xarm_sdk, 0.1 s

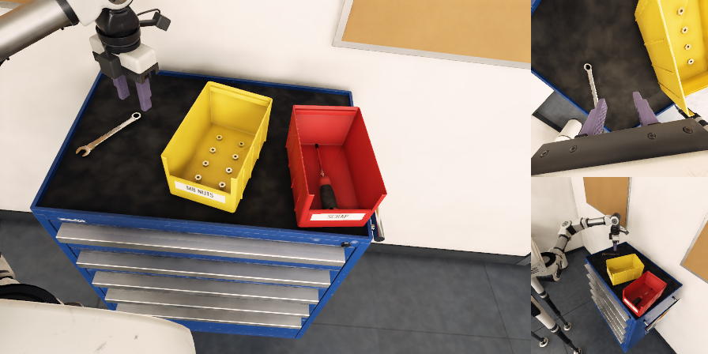R 723 14 145, -2 0 -100, -47 -88 1, 47. Camera 178 -222 653, 60 -5 -80, 5 -99 10
arm.set_servo_cartesian([723.2, 13.9, 144.9, 179.5, 1.0, -28.1])
arm.set_gripper_position(360)

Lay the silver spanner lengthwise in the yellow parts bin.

arm.set_servo_cartesian([735.6, 60.4, 97.9, 179.7, 0.3, -32.1])
